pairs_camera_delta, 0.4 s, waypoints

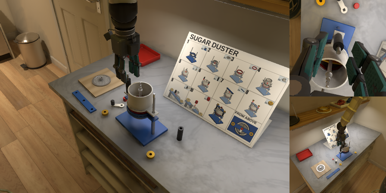R -61 -84 813, 1 76 65, 77 -42 48, 44. Base. Camera 680, 0 -76 -65

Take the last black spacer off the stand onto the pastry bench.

position x=+0 y=+32 z=+28 rotation rx=+0.3 ry=-0.2 rz=+0.2 | base forward=+0 left=+0 turn_left=+0.0
